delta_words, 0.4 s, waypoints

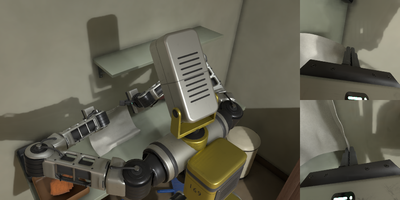R -120 771 1005, -50 57 65, -35 -82 45, 2. L -303 770 866, -50 57 65, -35 -82 45, 2. Base. Camera 917, 0 60 80, 100 0 0

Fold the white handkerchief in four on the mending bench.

R left 23 down 21 away 30 tipnear 1 close 2 L left 22 down 21 away 30 tipnear 1 close 2
